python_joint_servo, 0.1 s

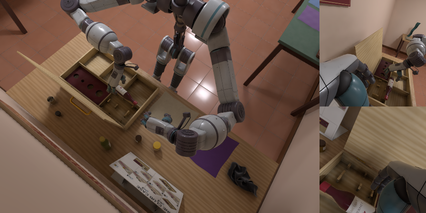R joints 77 49 -89 135 40 -89 89, 478 -100 994, -14 -1 -99, 99 -5 -14, 63, tips 21 17 153, 30 100 154, 6 100 154. L joints 63 47 -25 92 113 -103 5, 584 267 1279, -58 -33 -74, -57 82 8, 60, tips 21 -18 153, 30 -98 154, 6 -99 154. Torso joints 561. Base. Camera 906 425 2197, -36 -18 -91, -59 80 8
right.servo_j([1.349, 0.862, -1.554, 2.356, 0.704, -1.554, 1.545])
right.gripper.move(0.063)
right.move_thumb(0.021, 0.017, 0.153)
right.move_index(0.030, 0.100, 0.154)
right.move_middle(0.006, 0.100, 0.154)
left.servo_j([1.096, 0.827, -0.430, 1.601, 1.966, -1.801, 0.081])
left.gripper.move(0.060)
left.move_thumb(0.021, -0.018, 0.153)
left.move_index(0.030, -0.098, 0.154)
left.move_middle(0.006, -0.099, 0.154)
torso.move(0.561)
base.move(0.000, 0.000, 0.000)

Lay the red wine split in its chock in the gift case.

right.servo_j([1.318, 0.865, -1.586, 2.401, 0.564, -1.583, 1.596])
right.gripper.move(0.067)
right.move_thumb(0.022, 0.015, 0.153)
right.move_middle(0.006, 0.101, 0.154)
left.servo_j([1.097, 0.827, -0.430, 1.602, 1.966, -1.801, 0.081])
